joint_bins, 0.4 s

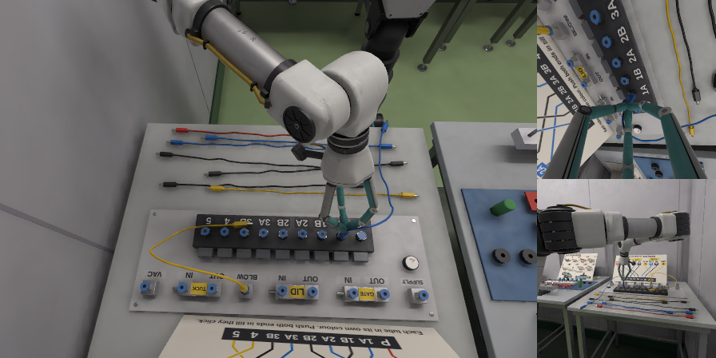R joints 103 62 -101 104 -96 64 100, 604 -231 96, 37 14 -92, -54 83 -10, 0, tips 0 -4 200, 3 3 200, -1 5 199. Torso joints 308. Base. Camera 762 -381 654, -43 0 -90, 3 100 -1

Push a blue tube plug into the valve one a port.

129 128 129 128 129 130 128 73 128 138 122 115 121 118 140 121 118 128 128 128 128
